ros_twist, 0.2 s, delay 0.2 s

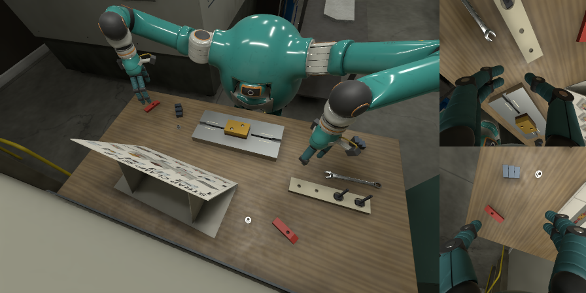R 337 -372 163, 0 0 -100, 88 47 0, 108, tips 0 -63 146, 12 61 147, -12 62 147. L 436 263 123, 0 -1 -100, 83 -56 1, 34, tips 0 29 146, 12 -23 147, -12 -22 147. Base. Camera 789 146 660, -48 -26 -84, -34 94 -9

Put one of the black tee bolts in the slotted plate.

right_twist: {linear: {x: 0.000, y: 0.000, z: 0.000}, angular: {x: 0.00, y: 0.00, z: 0.00}}
right_gripper: {position: 0.108}
right_thumb: {thumb_x: 0.000, thumb_y: 0.000, thumb_z: 0.000}
right_index: {index_x: 0.000, index_y: 0.000, index_z: 0.000}
right_middle: {middle_x: 0.000, middle_y: 0.000, middle_z: 0.000}
left_twist: {linear: {x: 0.085, y: 0.249, z: -0.001}, angular: {x: 0.03, y: 0.03, z: 0.87}}
left_gripper: {position: 0.022}
left_thumb: {thumb_x: 0.000, thumb_y: -0.022, thumb_z: -0.001}
left_index: {index_x: 0.000, index_y: -0.006, index_z: -0.001}
left_middle: {middle_x: 0.000, middle_y: -0.006, middle_z: -0.001}
cmd_vel: {linear: {x: 0.000, y: 0.000}, angular: {z: 0.00}}
